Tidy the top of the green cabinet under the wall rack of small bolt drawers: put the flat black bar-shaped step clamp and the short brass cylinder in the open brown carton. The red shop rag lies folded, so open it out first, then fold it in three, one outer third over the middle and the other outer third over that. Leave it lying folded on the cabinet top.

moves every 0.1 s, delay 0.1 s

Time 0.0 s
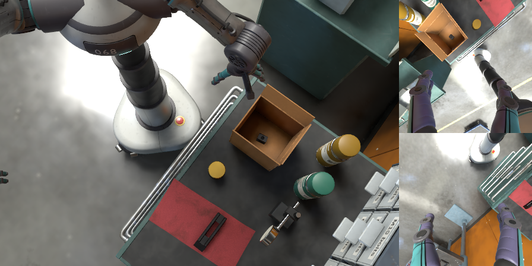C579 R388721269500600500599500514083t500450596i508549597m492549597e403661320 L521711322500600500401500486083t500550596i508451597m492451597e478652353

hold
R508502501501508498500t500504500i500496500m500496500 L499503492499503500500t500496500i500504500m500504500
R522505503502520495500t500507500i500493500m500493500 L497509478497507500500t500493500i500507500m500507500e511499495
R531507504503527493500t500510500i500490500m500490500 L497513469495510499500t500490500i500510500m500510500e516498492
R533508504503529492500t500511500i500490500m500490500 L497513467494510499500t500489500i500511500m500511500e513501488
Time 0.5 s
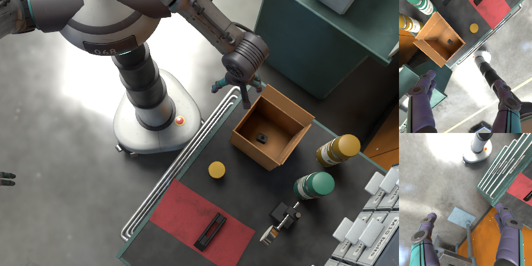C579 R394723270505600502600495494077t500455596i508544597m492544597e405661320 L520714315500600497400500493078t500545596i508456597m492456597e480652352

R532509505503530492500t500509500i500489500m500489500 L496513468494510500500t500491500i500511500m500511500e511504484
R531508505503530492500t500507500i500489500m500489500 L496513468494511500500t500492500i500504500m500504500
R531507504503529492500t500505500i500489500m500489500 L496513468494511499500i500504500m500504500
R532508504503529493500t500505500i500489500m500489500 L496514468495510499500t500500501i500504500m500504500
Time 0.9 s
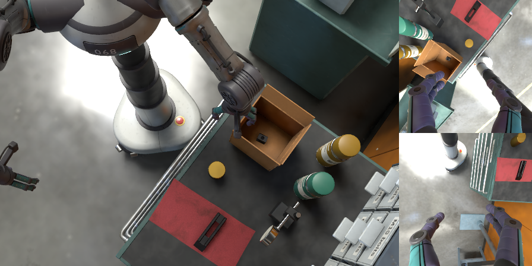C579 R408726272518598501586485451055t500465596i508531597m492531597e413661320 L519720301500599488400501509057t500534596i508466597m492466597e486654345

R532508505502530493500t500506500i500496500m500496500 L496514468495510499500t500487500i500515499m500515499
R531508505502530492500t500507500i500495500m500495500 L496513468494511500500t500503500i500502500m500502500
R531508505503529492500t500508500e506497507 L497513468494511500500t500500499
R532508505503529492500t500507499i500491498m500491498e502496507 L497513468494510499500t500504499i500494500m500494500
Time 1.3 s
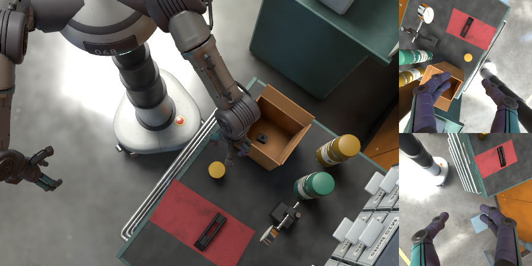C579 R422730274528596494553480418041t500472597i508524597m492524597e420661323 L517726286498598481403503525045t500530597i508474597m492474597e491658337

R532508505503529492500t500500499i500499500m500499500e502496506 L496513468495510499500
R532508505503530492500t500501500e502496505 L496513468495510500500
R532508505503530492500e503498505 L496513468494511500500
R532508505502529492500t500502500e504499504 L497513468494511499500
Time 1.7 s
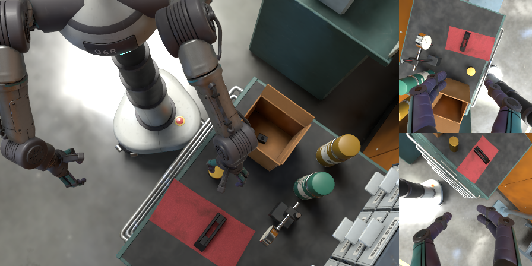C579 R437734276534593485509480402035t500475596i508521597m492521597e421659325 L515732272495596474408506540052t500532596i508469597m492469597e496664329

R532508505502529493500e504500502 L497513468495510499500
R532508505503530493500e506501501 L496513468495510500500
R532508505503530492500e511504501 L496514468494510500500
R533507505503529492500e516505503 L496514468494510499500
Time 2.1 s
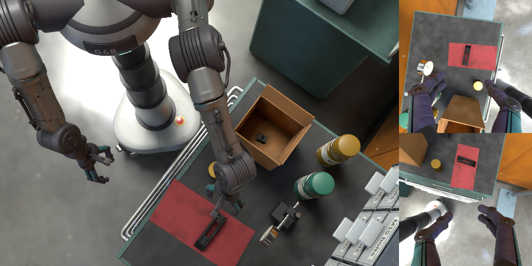C579 R451737278535590472463486408034t500477596i508522597m492522597e423659327 L514738257491594467416511553052t500532596i508469597m492469597e500675321

R524505504502521494500 L497509477496508499500
R510502502501510497500 L499503490
hold
hold
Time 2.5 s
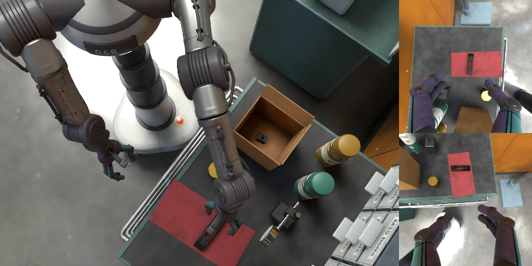C579 R459739279533588466441491420034t500477596i508522597m492522597e429661328 L513741249489593464421514560052t500532596i508469597m492469597e503685316

R500500500
L500500500
hold
R499502500e498503499 L500503500e500503500
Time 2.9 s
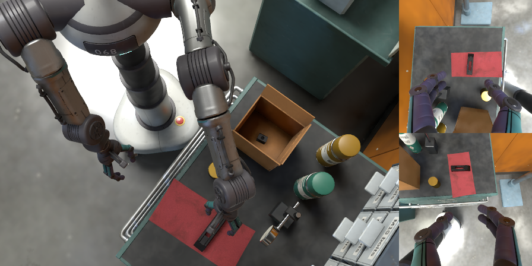C579 R459739279533588466441491420034t500477596i508522597m492522597e429661328 L513741249489592464421514560052t500532596i508469597m492469597e503685316

R499507500e498507499 L500507500e500508500
R500512501e499513500 L500512500e500512500
R500517501e500517500 L500517501e500516500
R500521500e499520498 L500521501e500519500
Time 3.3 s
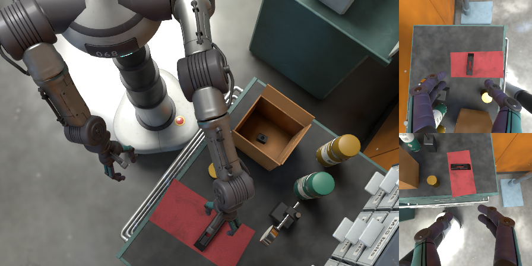C579 R459744279533588466441491420034t500477596i508522597m492522597e429664327 L513746249489592464421514560052t500532596i508469597m492469597e503688315

R500525500e498522495 L500524500e500522499
R500523500e499521497 L500522500e500521500
R500519500e500519501 L500519500e500519500
R500518501e500519501 L500518501e500519500
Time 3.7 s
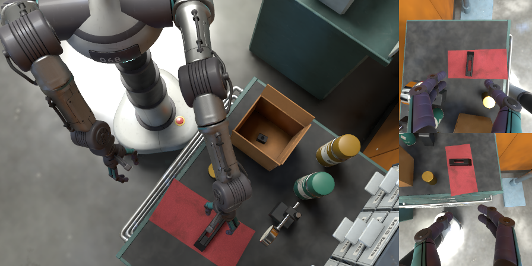C579 R459754278533588466441491420034t500477596i508522597m492522597e428673326 L513756249489592464421514560052t500532596i508469597m492469597e503697315

R499519501e499520500 L500519501e500520500
R499520500e500521500 L499520500e500520500
R500519500e501520501 L499519500e500520500
R500520500e500520500 L500520500e500520500
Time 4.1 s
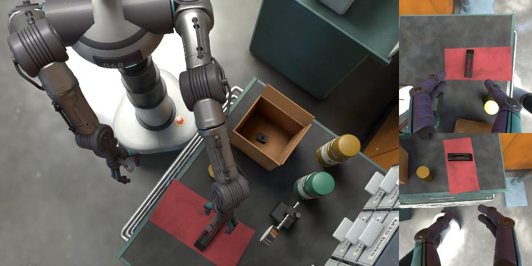C579 R459763279533588466441491420034t500477596i508522597m492522597e428682326 L513765249489592464421514560052t500532596i508469597m492469597e503706315

R500519500e500520500 L500519500e500520500
R500520500e500520500 L500520500e500520500
R500519501e500520501 L500519501e500519500
R500520501e500520501 L500519501e500520500
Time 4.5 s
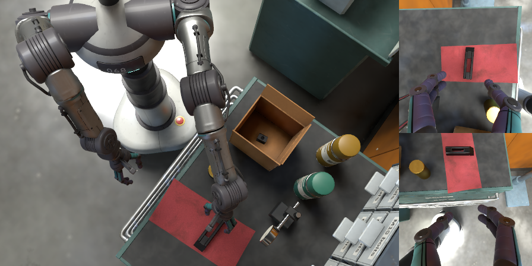C579 R459772279533588466441491420034t500477596i508522597m492522597e428691326 L513774249489592464421514560052t500532596i508469597m492469597e503715315

R500520500e500521500 L500520500e500521500
R500520500e500520500 L500520500e500521500
R500521500e500520499 L500521500e500520500
R500519501e500519501 L500519501e500519500
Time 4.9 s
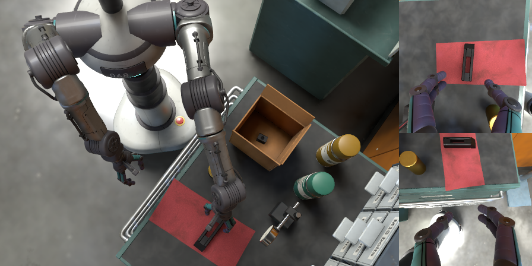C579 R459781279533588466441491420034t500477596i508522597m492522597e428700326 L513783249489592464421514560052t500532596i508469597m492469597e503724315

R500519500e500520501 L500519500e500520500
R500520500e500520500 L500520500e500521500
R500519500e500520500 L500520500e500519500
R500519501e500519501 L500518501e500518500
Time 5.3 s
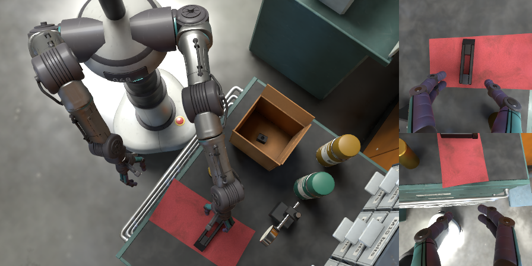C579 R459790278533588466441491420034t500477596i508522597m492522597e428709326 L513792249489592464421514560052t500532596i508469597m492469597e503733315

R499516501e501518503 L500516501e500518501
R499512500e502516506 L500512500e499516501
R500507500e501510504 L500507500e500510501
Re500504501 Le500503500
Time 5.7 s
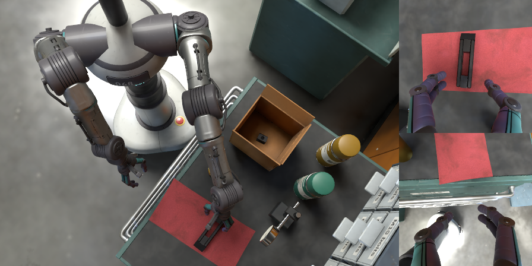C579 R459796279533588466441491420034t500477596i508522597m492522597e429717327 L513798249489592464421514560052t500532596i508469597m492469597e503741316

hold
hold
hold
L499510496t500498500i500501500m500501500
L498520491499500501500t500499500
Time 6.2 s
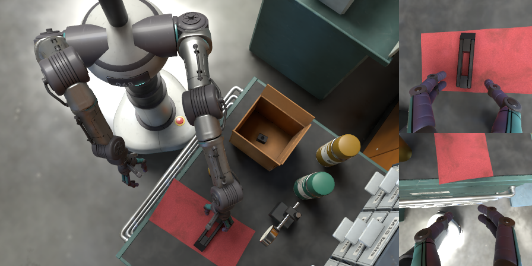C579 R459796279533588466441491420034t500477596i508522597m492522597e429718328 L513798249489592464421514560052t500532596i508469597m492469597e503742316

L498523490t500495500i500504500m500504500
L498521491t500499500i500501500m500501500
L498516493t500496500i500504500m500504500
L498512496t500485497i500513498m500513498
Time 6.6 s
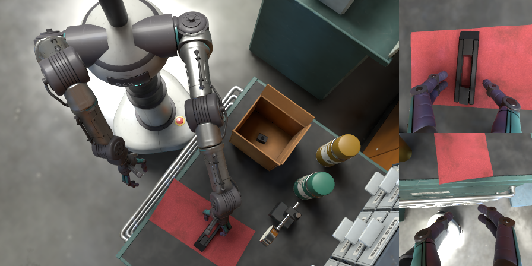C579 R459796279533588466441491420034t500477596i508522597m492522597e429718328 L512807245488592463421514560047t500529596i508471597m492471597e504752313

L499506498t500500499i500502500m500502500
Lt500503500i500498500m500498500
L500500500t500508501
Lt500498500i500503500m500503500
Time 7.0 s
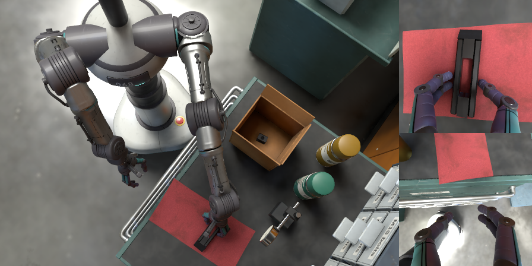C579 R459796279533588466441491420034t500477596i508522597m492522597e429718328 L512810244488592463421514560038t500525595i508476597m492476597e504757312

Lt500491500i500508500m500508500
Lt500488500i500512500m500512500
hold
Lt500490497i500508498m500508498
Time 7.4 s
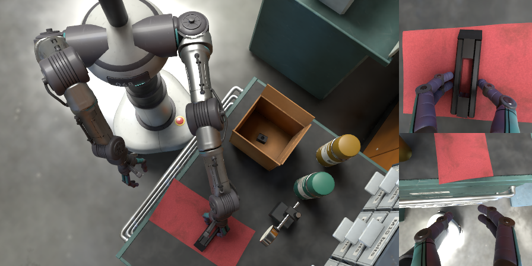C579 R459796279533588466441491420034t500477596i508522597m492522597e429718328 L512811244488592463421514560031t500521596i508479597m492480597e504757312

Lt500476489i500518493m500517493
Lt500467479i500527487m500527487
Lt500467479i500527487
Lt500467478i500529486m500529486
hold
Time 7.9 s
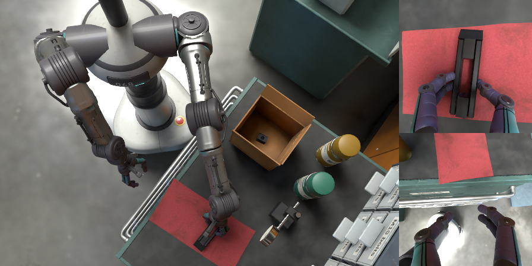C579 R459796279533588466441491420034t500477596i508522597m492522597e429718328 L512811244488592463421514560026t500518595i508481597m492482596e504757312

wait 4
L500498501
hold
L500499500
hold
L500497501
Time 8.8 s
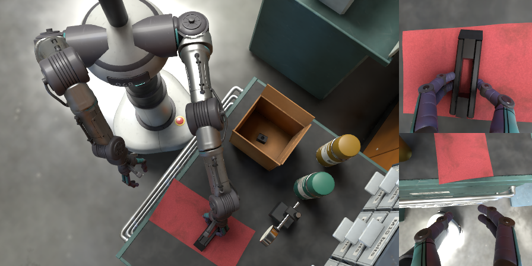C579 R459796279533588466441491420034t500477596i508522597m492522597e429718328 L512811244488592463421514560026t500518595i508481597m492482596e504756312

L500484501
L501471503
L506462511499497500500
L510457520500494500500
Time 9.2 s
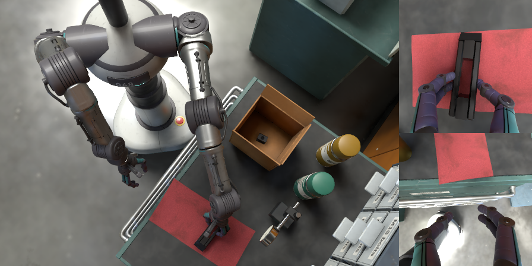C579 R459796278533588466441491420034t500477596i508522597m492522597e429718328 L512804244488592463421514560026t500518595i508481597m492482596e504752313

L513455526500492500500
L515456528500490500500
L516456529500490500500
L516456529500490500500
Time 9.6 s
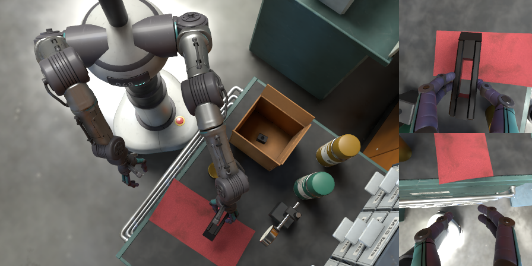C579 R459796279533588466441491420034t500477596i508522597m492522597e429718328 L517786254492592461415514550026t500518595i508481597m492482596e502731321

L515456529500490500500
L515456529500491500500
L517458531500490500500
L518462532500489500500e493482524
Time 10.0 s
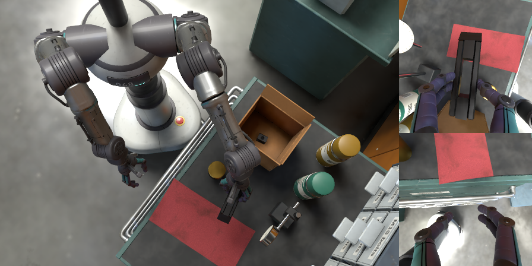C579 R459796279533588466441491420034t500477596i508522597m492522597e429718328 L524767267498592461408514537026t500518595i508481597m492482596e501718333

L517469532502488500500
L516477531505486500500
L516485529507484500500
L516490528507483500500
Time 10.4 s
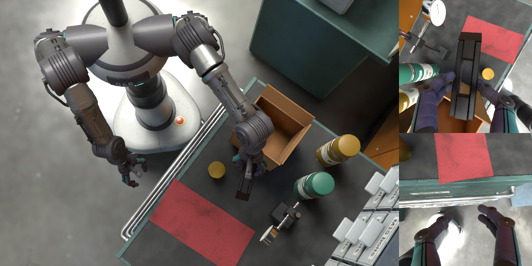C579 R459796279533588466441491420034t500477596i508522597m492522597e429718328 L532754281505593464403513520026t500518595i508481597m492482596e498711342

L516494530508483500500t500468480i500530485
L517495531508483500500
L517496531508483500500
L516497530508484500500
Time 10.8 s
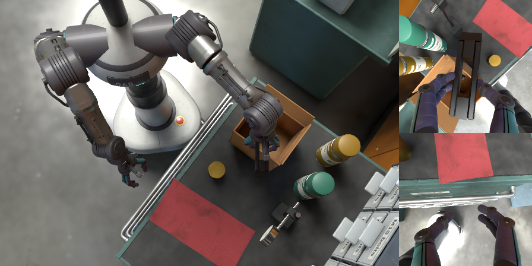C579 R459796279533588466441491420034t500477596i508522597m492522597e429718328 L539751294512597478401512495026t500518595i508481597m492482596e496710345

L516498528508484500500
L514502526507484500500
L509515518504490500500
L504527509
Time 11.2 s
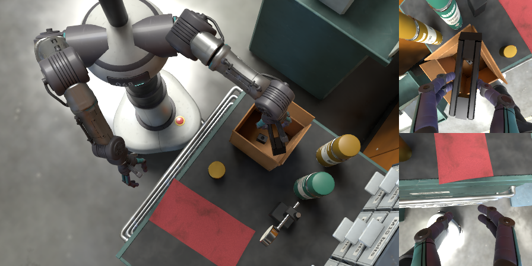C579 R459796279533588466441491420034t500477596i508522597m492522597e429718328 L547751307516598493405513472026t500518595i508481597m492482596e496710345

L502532503
L500531501500500500500
L499519500
hold
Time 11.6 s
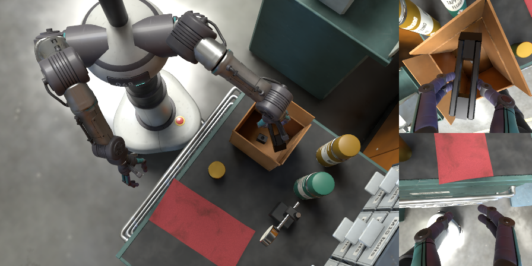C579 R459796279533588466441491420034t500477596i508522597m492522597e429718328 L548764310516599495406513470026t500518595i508481597m492482596e497711343

hold
hold
L500518501
L500537501
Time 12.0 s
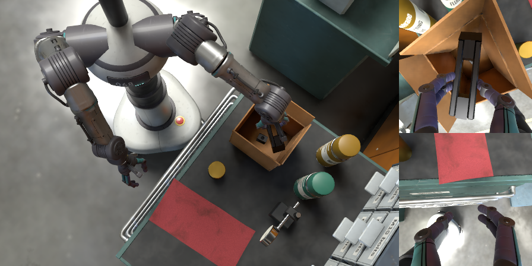C579 R459796279533588466441491420034t500477596i508522597m492522597e429718328 L548766309516599495406513470026t500518595i508481597m492482596e497711343

L500543500
L500543500500499500500
L499543501
L499542501
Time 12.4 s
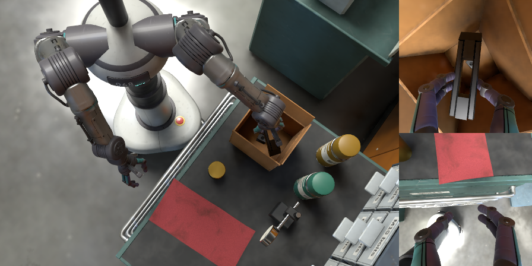C579 R459796279533588466441491420034t500477596i508522597m492522597e429718328 L548784309516599495406513469026t500519595i508481597m492482596e501714338

L499535501
L500527500
L499519500
L499511500
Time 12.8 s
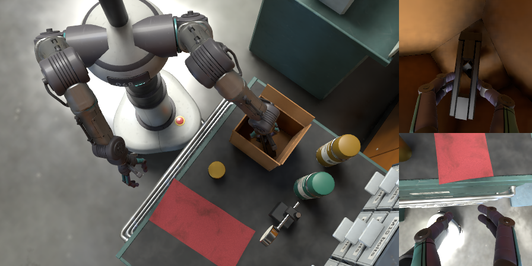C579 R459796279533588466441491420034t500477596i508522597m492522597e429718328 L548801310516599495406513469026t500519595i508481597m492482596e507719332

L500505500
hold
hold
hold
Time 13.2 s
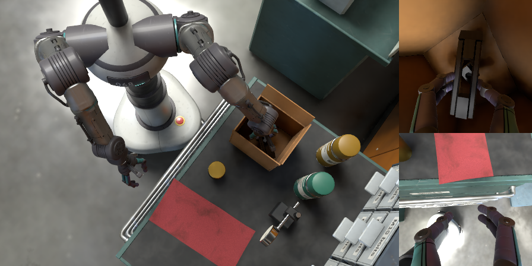C579 R459796279533588466441491420034t500477596i508522597m492522597e429718328 L548804310516599495406513469026t500519595i508481597m492482596e509721331

L500500501t500481493i500517494m500516495
L500501501t500499500i500501500m500501500
Lt500501500i500499500m500499500
L499500500
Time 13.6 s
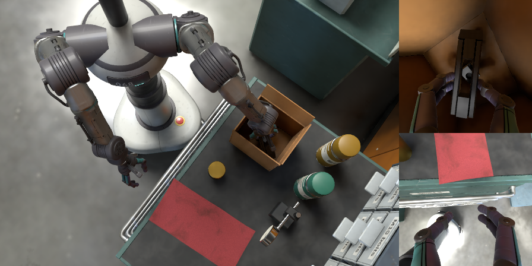C579 R459796279533588466441491420034t500477596i508522597m492522597e429718328 L548805310516599495406514469028t500520596i508481597m492481597e509721331

Lt500500499i500499500m500499500
hold
L500497500t500504500i500495500m500495500
L500477500t500508501i500492500m500493500
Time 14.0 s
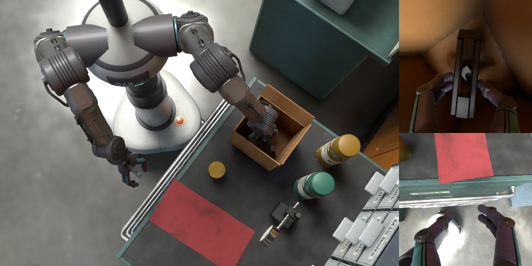C579 R459796279533588466441491420034t500477596i508522597m492522597e429718328 L548805310516599495406513469031t500521595i508479597m492479597e509721331

L500454500i500494500m500494500
L499443501t500504501
L500441501t500501500
L500441500
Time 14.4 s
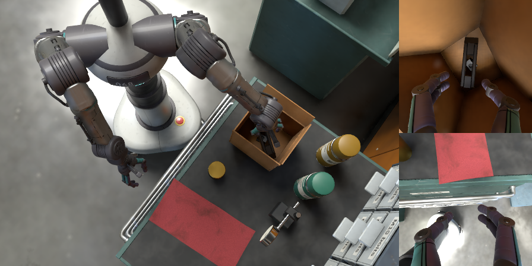C579 R459796279533588466441491420034t500477596i508522597m492522597e429718328 L548785310516599494406513469044t500528596i508473597m492473597e502715337

L499443499501500500500t500501500i500499500m500499500
L493451494503505499500t500501500
L484462488504512498500m500498500
L472478480506519497500t500502500i500497500m500497500
